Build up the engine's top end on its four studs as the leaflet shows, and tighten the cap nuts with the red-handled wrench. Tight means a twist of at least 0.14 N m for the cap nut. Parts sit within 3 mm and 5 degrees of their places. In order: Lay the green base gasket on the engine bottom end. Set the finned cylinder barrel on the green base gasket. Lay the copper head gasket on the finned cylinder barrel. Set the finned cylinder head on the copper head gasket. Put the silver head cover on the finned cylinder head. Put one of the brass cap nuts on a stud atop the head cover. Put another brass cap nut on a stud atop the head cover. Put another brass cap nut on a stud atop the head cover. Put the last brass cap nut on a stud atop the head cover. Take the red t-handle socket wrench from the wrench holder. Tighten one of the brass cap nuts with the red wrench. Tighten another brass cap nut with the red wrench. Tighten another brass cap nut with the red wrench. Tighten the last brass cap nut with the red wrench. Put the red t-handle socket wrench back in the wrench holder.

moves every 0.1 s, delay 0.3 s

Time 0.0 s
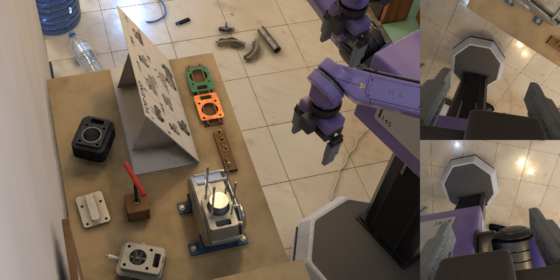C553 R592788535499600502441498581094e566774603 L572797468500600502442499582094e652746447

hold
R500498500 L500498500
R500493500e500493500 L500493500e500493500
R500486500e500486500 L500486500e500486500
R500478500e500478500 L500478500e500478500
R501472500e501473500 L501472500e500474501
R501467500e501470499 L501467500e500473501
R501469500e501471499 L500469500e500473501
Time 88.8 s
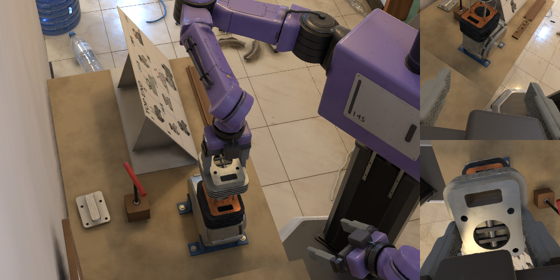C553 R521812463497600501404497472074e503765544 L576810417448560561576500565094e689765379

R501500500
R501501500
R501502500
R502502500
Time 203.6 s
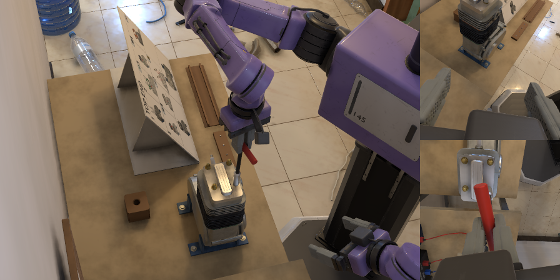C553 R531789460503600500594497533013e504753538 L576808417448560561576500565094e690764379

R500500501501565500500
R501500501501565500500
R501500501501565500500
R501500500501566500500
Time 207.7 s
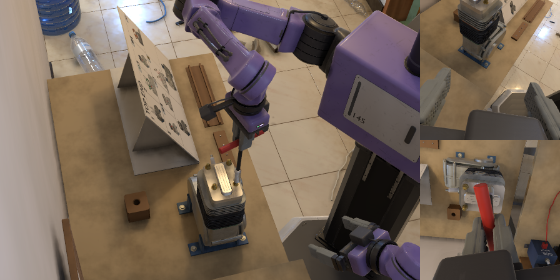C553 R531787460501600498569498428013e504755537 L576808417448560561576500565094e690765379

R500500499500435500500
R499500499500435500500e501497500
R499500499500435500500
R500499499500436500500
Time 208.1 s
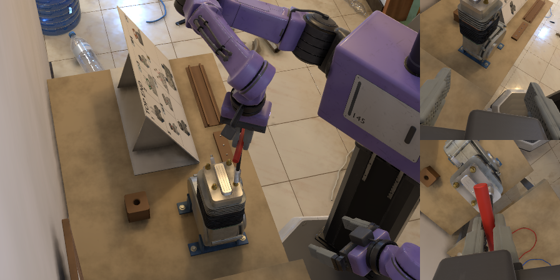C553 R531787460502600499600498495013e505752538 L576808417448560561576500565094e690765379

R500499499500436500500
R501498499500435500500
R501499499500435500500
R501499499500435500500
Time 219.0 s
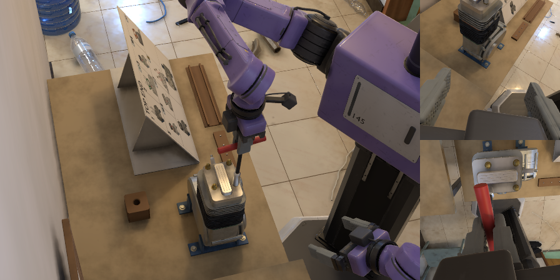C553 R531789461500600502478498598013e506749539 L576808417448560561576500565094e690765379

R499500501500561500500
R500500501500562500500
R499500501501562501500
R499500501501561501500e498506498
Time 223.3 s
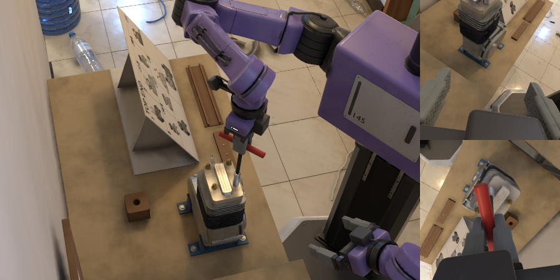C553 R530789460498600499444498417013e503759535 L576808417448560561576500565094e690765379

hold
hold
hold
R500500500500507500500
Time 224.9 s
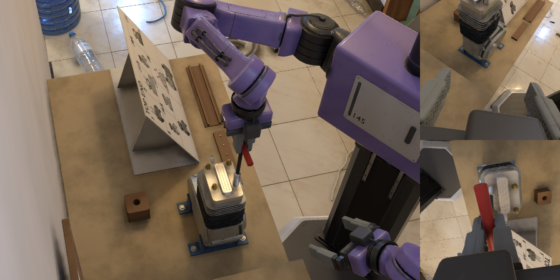C553 R530789461498600500404498472013e502762534 L576808417448560561576500565094e690765379

hold
R500500501501508500500
R499500500501515500500
R499500500501521500500
R500500500501522501500
R500500501500523501500
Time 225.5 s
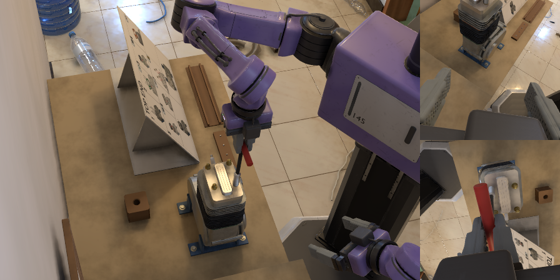C553 R530789461498600500403498476013e502762534 L576808417448560561576500565094e690765379

R500499501500523501500
R500500501500523500500
R500500500501521500500
R500500500501515500500
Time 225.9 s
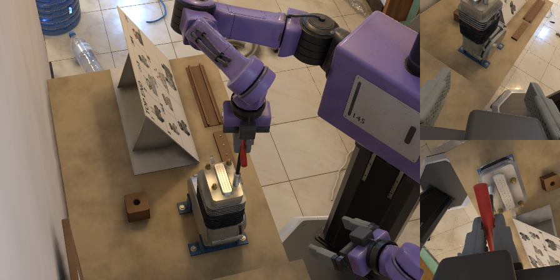C553 R530789461498600501400498501013e502763534 L576808417448560561576500565094e690765379

hold
hold
hold
hold
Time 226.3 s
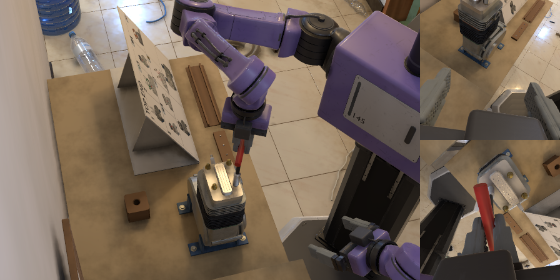C553 R530789461498600501403498522013e502764533 L576808417448560561576500565094e690765379

R500498501500498500500
R500496501500495500500
R500493501
R501491501501495500500
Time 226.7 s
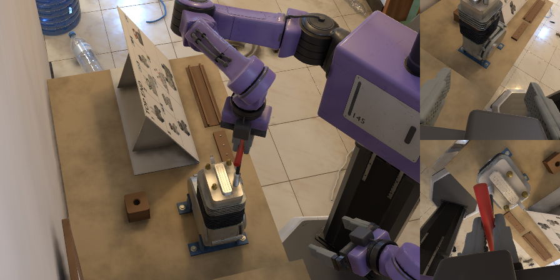C553 R530789461498600501403498523013e502764533 L576808417448560561576500565094e690765379

R502493501501488501500
R502496501500476500500
R501498501500462500500
R501499501500450500500
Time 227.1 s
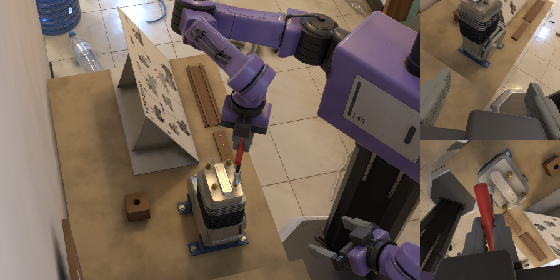C553 R530787461498600502401498516013e502762533 L576808417448560561576500565094e690765379

R500500501500444500500
R501500501500441500500
R500500501500440500500e501497504
R500500502500440500500
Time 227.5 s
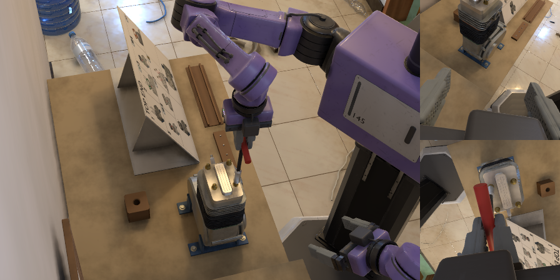C553 R530787461497600501406498465013e502760534 L576808417448560561576500565094e690765379

R500500502500440500500
R499500501500440499500
R500500501500439499500
R499499500500439499500
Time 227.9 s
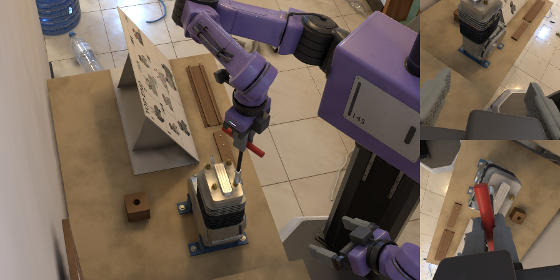C553 R530787460498600499451498413013e503758536 L576808417448560561576500565094e690765379

R500499500500439500500
R499499500500440499500
R499500500499440500500
R499500500499440499500
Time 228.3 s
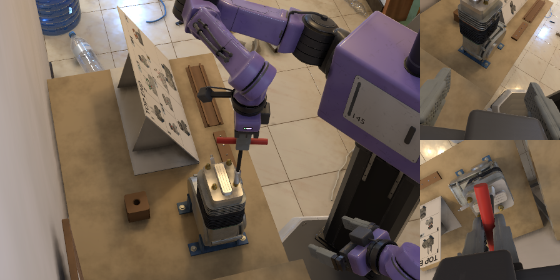C553 R530787460500600498520498402013e504756537 L576808417448560561576500565094e690765379

R499499500500439499500
R499499499500441500500e501497500
R500499499500448500500
R500499499500458500500
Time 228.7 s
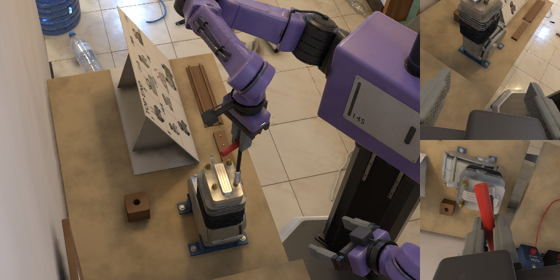C553 R531787460501600498578498438013e504754538 L576808417448560561576500565094e690765379

R500499500500474500500
R500500500500487500500
R500502500
R500503500
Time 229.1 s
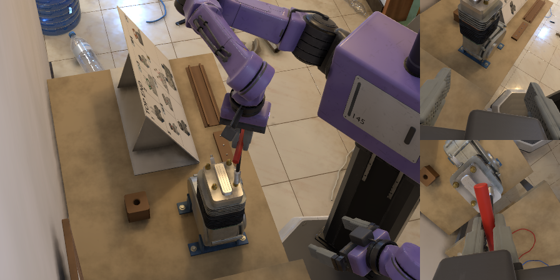C553 R531787460502600499599498486013e505753538 L576808417448560561576500565094e690765379

R500504500
R499505500
R500504501
R500503501
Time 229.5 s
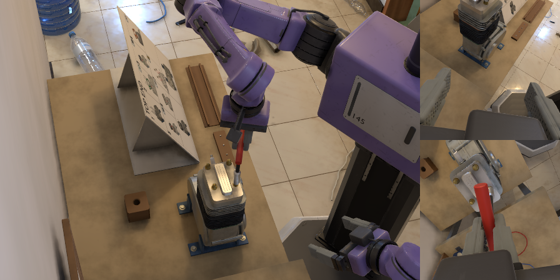C553 R531788460502600499599498489013e505753538 L576808417448560561576500565094e690765379

hold
hold
hold
R500499500501507500500
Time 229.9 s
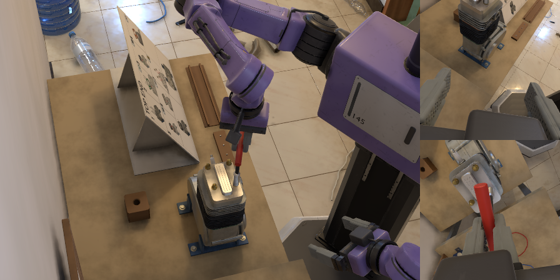C553 R531789460502600499599498489013e504754539 L576808417448560561576500565094e690765379

R500499500501515500500
R501499500501521500500
R501500501500523500500
R502500501500524500500
R502500501500525500500
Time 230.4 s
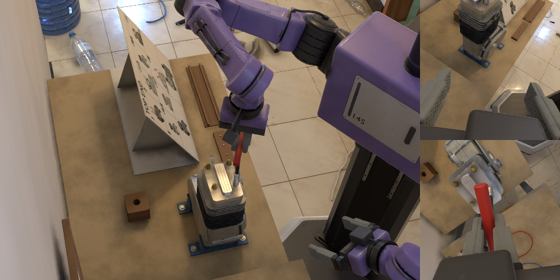C553 R531789460502600499597498476013e504754538 L576808417448560561576500565094e690765379

R502500501500525500500
R502500501500523500500
R502500501500516500500
hold
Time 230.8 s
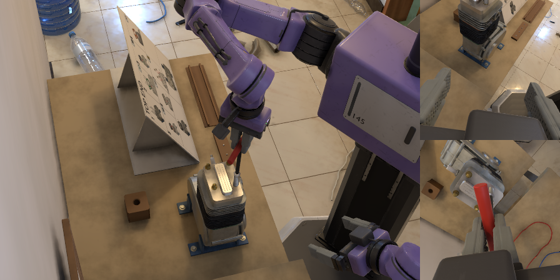C553 R531789460501600498587498450013e504754538 L576808417448560561576500565094e690765379

hold
hold
hold
R501500501500509499500
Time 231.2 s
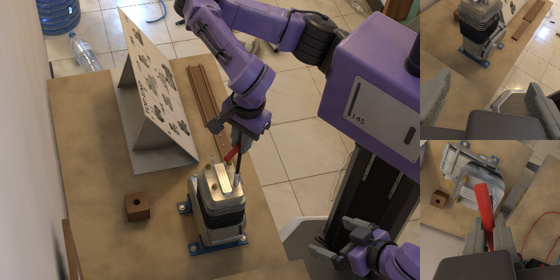C553 R531789460501600498579498439013e504755538 L576808417448560561576500565094e690765379

R501500501500517499500
R501499500501523499500
R501499500501524500500
R501499500501524500500
R501499501500523500500
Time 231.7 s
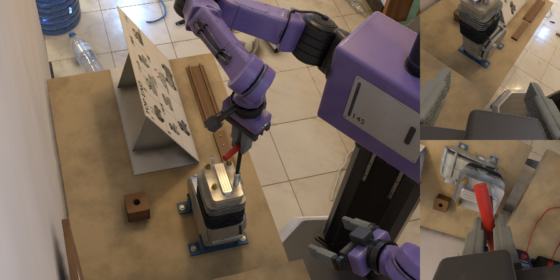C553 R531789460501600498570498428013e504755538 L576808417448560561576500565094e690765379

R501499501500517500500
Re498504499
hold
hold
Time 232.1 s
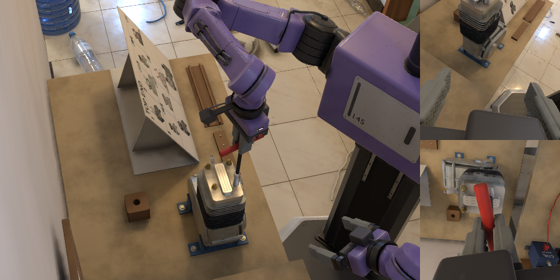C553 R531789460500600498550498413013e504755538 L576808417448560561576500565094e690765379

hold
hold
R501500500500508500500
R501500500500516500500
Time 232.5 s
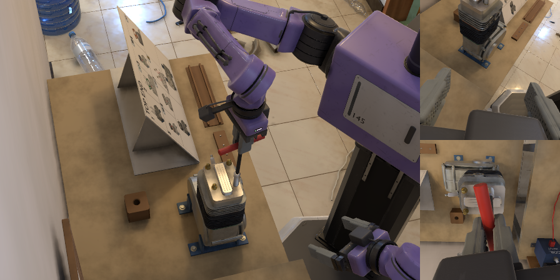C553 R531789460500600498547498412013e503756537 L576808417448560561576500565094e690765379

R501500500500522500500
R500500500500524500500
R500500501500525500500
R501500501500524500500
R501500501500517500500
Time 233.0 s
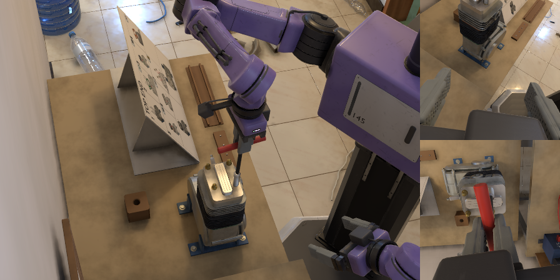C553 R531789460500600498532498405013e503757537 L576808417448560561576500565094e690765379

hold
hold
hold
hold
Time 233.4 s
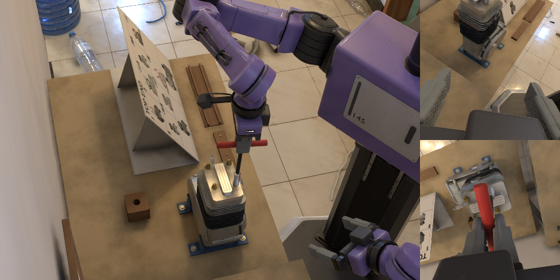C553 R530789460499600497509498400013e503757537 L576808417448560561576500565094e690765379

R500500500501509500500
R501500500501517500500
R500500500501523500500
R500500500500524500500
R500500500500525500500
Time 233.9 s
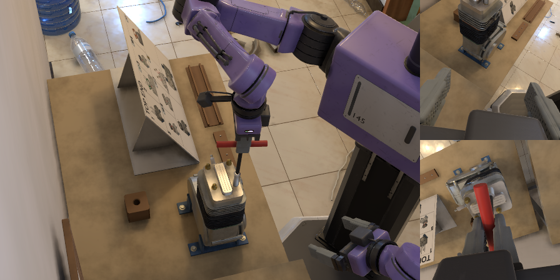C553 R530789460499600498504498400013e503757537 L576808417448560561576500565094e690765379

R501500500500524500500
R500500500500517500500
hold
R500500500500504500500
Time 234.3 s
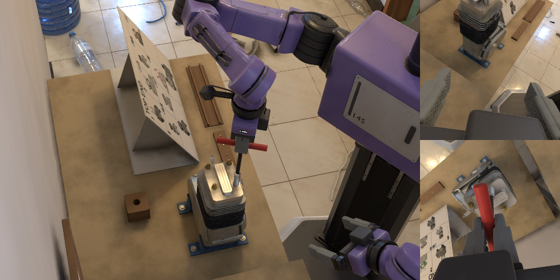C553 R530789460499600498477498403013e503758536 L576808417448560561576500565094e690765379

hold
hold
hold
R501500500500509500500
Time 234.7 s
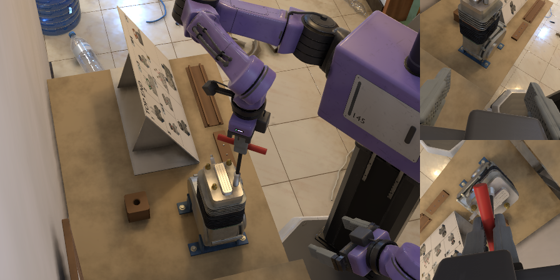C553 R530789460499600499467498406013e503758536 L576808417448560561576500565094e690765379

R501500500500516500500
R501500500500523500500
R500500500500524500500
R500500500500525500500
R500500500500524500500
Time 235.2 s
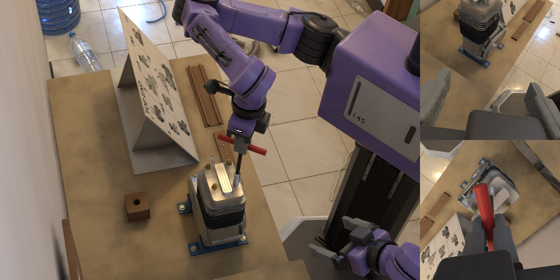C553 R530789460498600499457498410013e503758536 L576808417448560561576500565094e690765379

R500500500500518500500
hold
hold
hold
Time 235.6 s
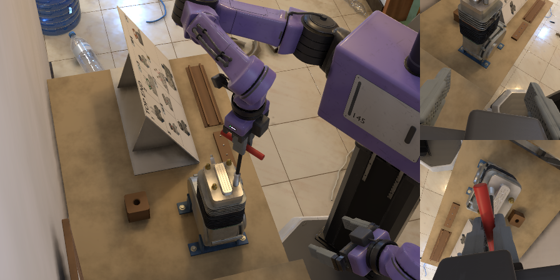C553 R530789460498600499435498424013e503759535 L576808417448560561576500565094e690765379

R501500500500503500507
hold
hold
hold
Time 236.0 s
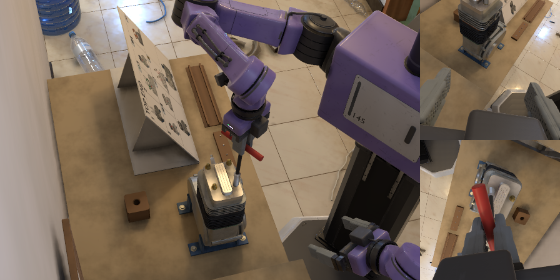C553 R530789460498600499432498427014e503759535 L576808417448560561576500565094e690765379

hold
R501500500500496500500
R500499500500490500500
R500498500500488500500
R500496501500490500500
R500492501500493500507
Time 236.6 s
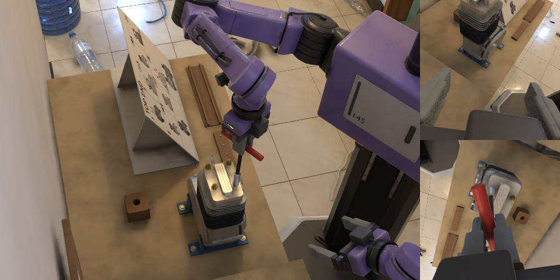C553 R530789460498600499434498425014e503759535 L576808417448560561576500565094e690765379

R501489500
R500485500
R500483500
R500486500
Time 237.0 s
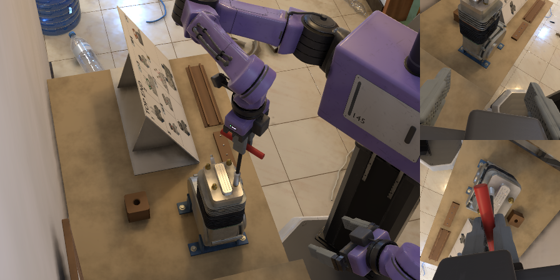C553 R530788460498600499442498418013e503758535 L576808417448560561576500565094e690765379

hold
hold
hold
hold
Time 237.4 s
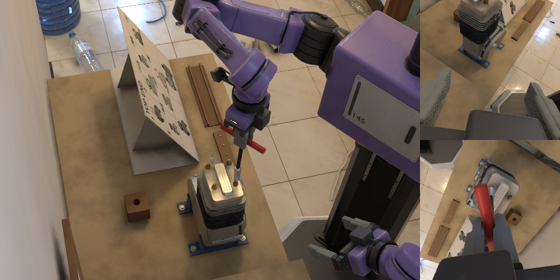C553 R530783460498600499443498418013e503755535 L576808417448560561576500565094e690765379

R496500503499492500500e500504503
R491499506499485500500
R481499513500479500500
R472499518500477500500
R466500522500476500500
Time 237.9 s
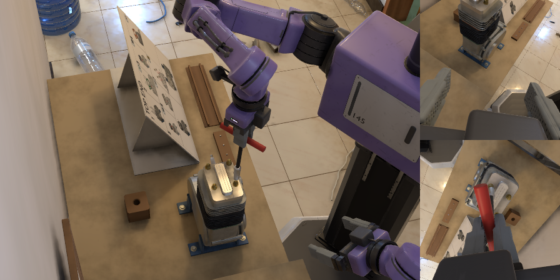C553 R529783460498600498449498414013e503756536 L576808417448560561576500565094e690765379

R466501523500476500500
R472500518500476501500
R481499512500474501500
R490499505500464501500
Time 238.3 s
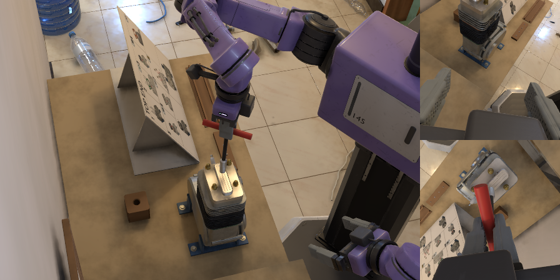C553 R519783466499600498474498403013e505757545 L576808417448560561576500565094e690765379

R496499502500451500500
R499500500500442500500
R499499500500438500500
R500499500500437500500
